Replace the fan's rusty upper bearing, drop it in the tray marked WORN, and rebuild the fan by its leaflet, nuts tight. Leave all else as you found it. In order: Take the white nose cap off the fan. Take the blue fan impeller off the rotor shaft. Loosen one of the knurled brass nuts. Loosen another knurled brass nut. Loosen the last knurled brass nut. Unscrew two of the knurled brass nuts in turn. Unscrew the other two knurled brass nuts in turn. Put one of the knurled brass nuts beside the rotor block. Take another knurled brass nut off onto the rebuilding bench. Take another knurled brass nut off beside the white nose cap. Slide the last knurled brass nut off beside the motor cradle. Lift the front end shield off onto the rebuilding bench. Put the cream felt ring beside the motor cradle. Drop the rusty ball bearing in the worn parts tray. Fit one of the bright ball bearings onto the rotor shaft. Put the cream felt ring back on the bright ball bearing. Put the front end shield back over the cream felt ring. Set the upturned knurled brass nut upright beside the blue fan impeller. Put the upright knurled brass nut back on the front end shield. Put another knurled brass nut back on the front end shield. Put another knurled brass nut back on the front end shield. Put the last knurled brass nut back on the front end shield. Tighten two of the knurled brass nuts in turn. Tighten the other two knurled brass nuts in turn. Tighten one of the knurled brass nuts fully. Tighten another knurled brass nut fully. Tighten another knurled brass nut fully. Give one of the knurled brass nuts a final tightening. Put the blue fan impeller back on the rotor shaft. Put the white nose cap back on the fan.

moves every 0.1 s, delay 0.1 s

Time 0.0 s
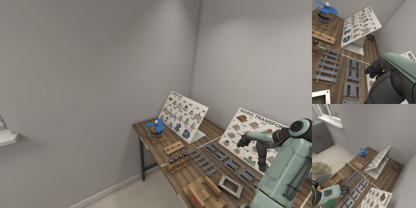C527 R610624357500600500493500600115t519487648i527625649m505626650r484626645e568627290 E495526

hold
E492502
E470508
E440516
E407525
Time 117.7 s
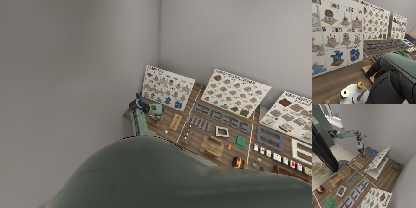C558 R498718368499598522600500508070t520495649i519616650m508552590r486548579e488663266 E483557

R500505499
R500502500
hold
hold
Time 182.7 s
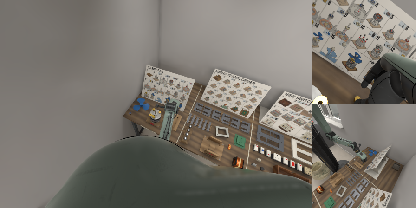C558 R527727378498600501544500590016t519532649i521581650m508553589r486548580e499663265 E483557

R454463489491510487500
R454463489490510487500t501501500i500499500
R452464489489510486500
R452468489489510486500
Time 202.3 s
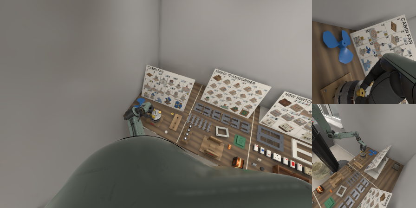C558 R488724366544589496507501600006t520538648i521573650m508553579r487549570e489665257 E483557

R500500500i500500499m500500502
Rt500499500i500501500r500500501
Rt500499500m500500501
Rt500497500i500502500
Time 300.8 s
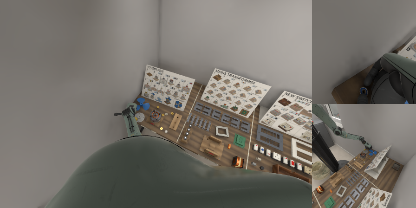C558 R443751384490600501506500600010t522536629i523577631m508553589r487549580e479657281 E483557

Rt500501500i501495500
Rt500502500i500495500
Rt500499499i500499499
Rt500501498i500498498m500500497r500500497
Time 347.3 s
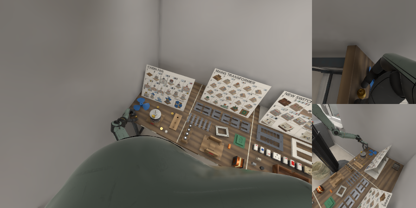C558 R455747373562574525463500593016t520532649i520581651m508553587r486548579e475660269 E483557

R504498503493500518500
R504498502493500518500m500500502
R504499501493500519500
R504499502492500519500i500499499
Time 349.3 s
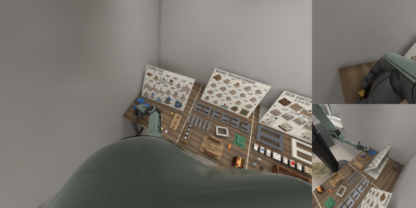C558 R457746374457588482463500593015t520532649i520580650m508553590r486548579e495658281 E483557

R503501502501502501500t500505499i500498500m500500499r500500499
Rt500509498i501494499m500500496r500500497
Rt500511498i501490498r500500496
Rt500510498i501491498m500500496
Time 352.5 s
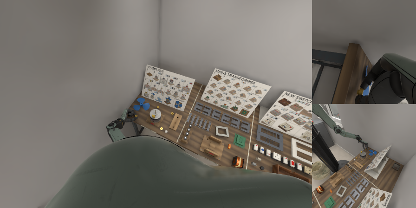C558 R455745373576559529464500593006t521540648i521576650m508554576r486552567e468657274 E483557

R500503500
R500506500
R500505500
R500504500t500507498i501492498
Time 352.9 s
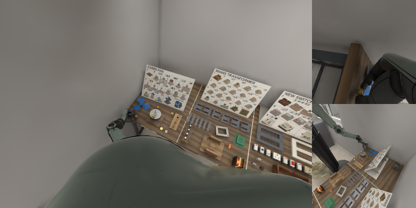C558 R455746373576559529464500593006t521540648i521576650m508554576r486552567e467656275 E483557

Rt500502499i500497499
Rt500499500i500501500
hold
Ri500501500
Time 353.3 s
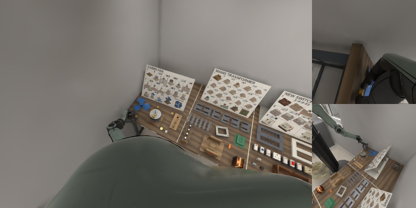C558 R455747373576559529464500593008t520539648i521577650m508554576r486552567e466656276 E483557

Rt500499500i500501500
Rt500497500i499503500
Rt500496500i499504500
Ri500502500
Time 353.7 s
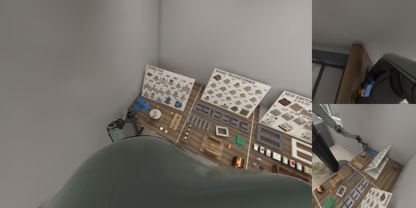C558 R455747373576559529464500593011t520537648i520579650m508554576r486552567e466656276 E483557

Rt500496500m500499506r500498505
R500500500500500501500m500499507r500496508
R501499500498500505500t500497501m500500507r500497509
R502497501496501511500i500501500m500500503r500499507
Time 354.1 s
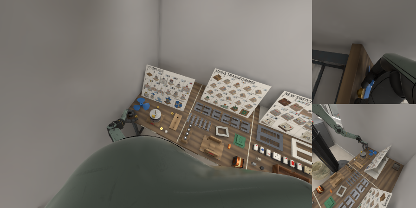C558 R455747373575560528464500593015t520533648i520581650m508553581r487549573e467656276 E483557

R503496501495501514500m500500503
R503496501494500516500t499500500r500500503
R503496501494500517500m499500503
R503496502494500518500m499500503
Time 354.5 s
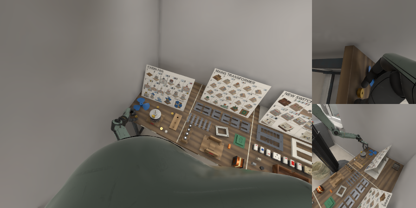C558 R455746373560577522465500594017t520531649i521582650m508553585r486549579e475660269 E483557

R503497502493500518500
R504497502493500518500m500500503
R504498502493500518500
R504499502493500518500m500500502
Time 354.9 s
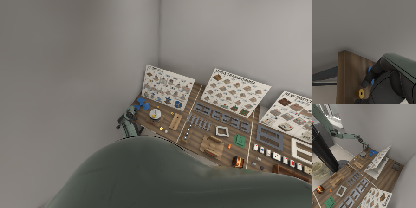C558 R455745373536592513465500594017t519532649i521582650m508552588r487548580e482662265 E483557

R503499501494500518500
R504500501494500517500
R504500501494500516500
R503499502495500514500
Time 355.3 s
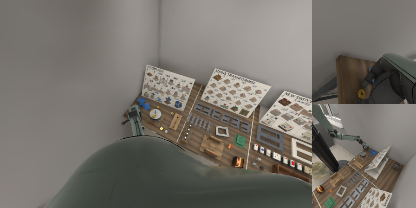C558 R456745374511599504465500594017t519532649i521582650m508552589r487548580e487663265 E483557

R502500501496500509500
hold
hold
hold
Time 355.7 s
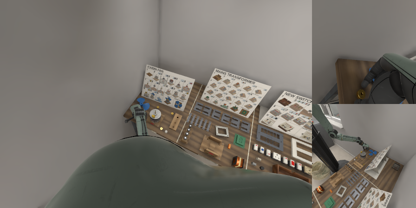C558 R456745374500600500465500593017t519532649i521582650m508552589r487548580e488662267 E483557

R500501501i499499500
R501502501
R501502501
R500502501i500499500
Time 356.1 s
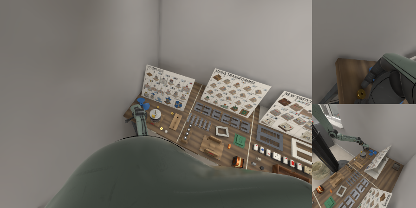C558 R456746374500600500465500594016t519532649i520582650m508552589r487548580e488662268 E483557

R500501500501500500500
hold
R500500500
Rt500502500i500498500
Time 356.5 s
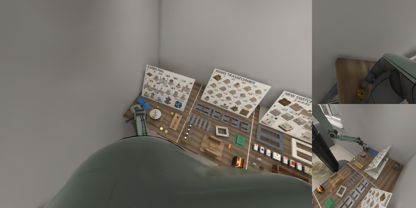C558 R456746374500600501465500594016t519532649i520581650m508552589r487548580e488662267 E483557

Rt500505500i500494500
hold
Rt500505500i501494500
Rt500505500i501494500
Ri501495500
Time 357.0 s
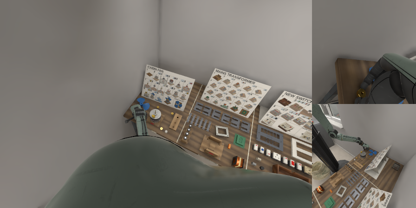C558 R456746374500600501465500594009t519536649i521576650m508552589r487548580e488662268 E483557

Rt500502499i500496499
Rt501506498i501493497m500500498r500500498
Rt501511497i501489496m500500496r500500496
Rt502512497
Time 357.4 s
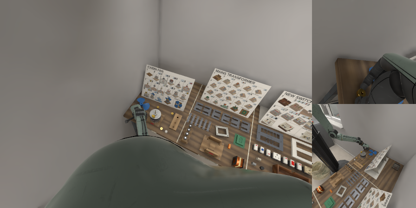C558 R456746374500600500465500594007t519537649i521574650m508553589r487548579e488662267 E483557

Ri502490497m500500496r500500496
Rm500500496r500500497
Rm500500496r500500497
Rm500500496r500501497
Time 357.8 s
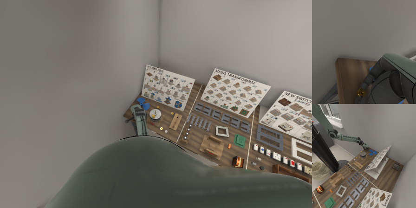C558 R456746374500600500465500594006t519538649i522573650m508553584r487549574e488662268 E483557

R500500500
R500497500m500500496r500501497
R500484500
R501467500m500500497r500501497
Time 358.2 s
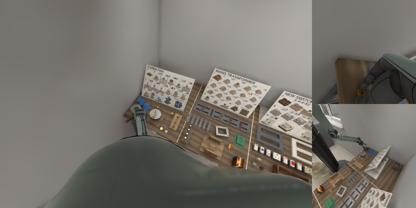C558 R456746374500600500465500594006t519538649i522573650m508553580r487550571e488662267 E483557

R504453499m500501497
R509446499
R521448500i501490497r500501499
R534455499
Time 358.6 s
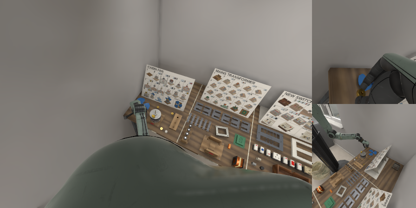C558 R458727374500600501465499594007t519538649i522573650m508554576r486551568e490664263 E483557

R546466499
R553474499499499500500
R556479499
R557482499499499500500
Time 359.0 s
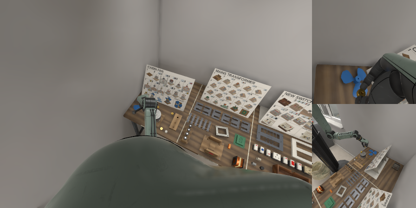C558 R477711374500600501464499593007t519538649i521573650m508554575r486551568e494664261 E483557

R554491499
R549500499499499499500
R536512499
R522522500
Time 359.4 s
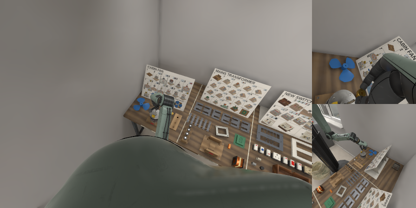C558 R500706373499600501463499593007t519538649i521573650m508554575r486551568e499663263 E483557

R511528500
R504528499
R501522499
R500513499
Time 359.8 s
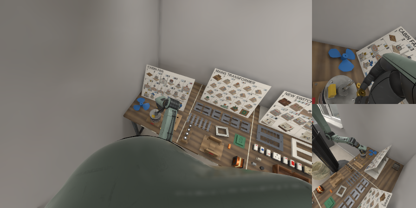C558 R506718373500600500463500593007t519538649i521573650m508554575r486551568e500663263 E483557

R500505500
R500502500
hold
hold
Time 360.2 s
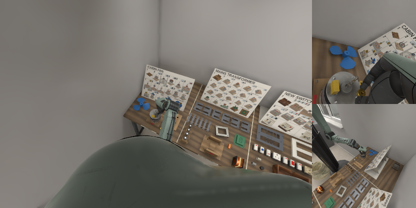C558 R506721373500600500463500593007t519538649i521573650m508554575r486551568e500663263 E483557

R501503500
R501506500
R501506500
R500505500500502500500
